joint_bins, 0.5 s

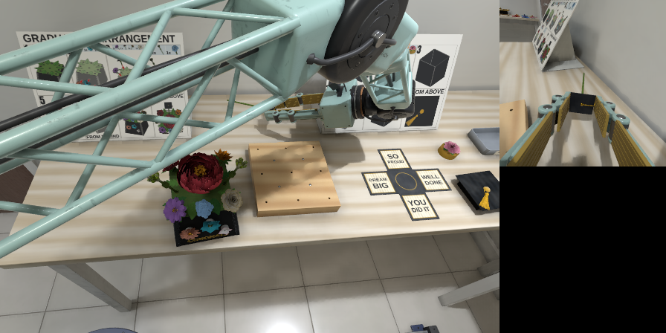R joints 12 81 52 51 89 39, 942 71 75, -25 85 -46, 96 28 0, 50. Torso joints 244. Base. Camera 340 -270 671, 50 35 -80, 63 -77 6

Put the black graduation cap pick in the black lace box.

123 114 138 108 123 160 49 128 128 128 128
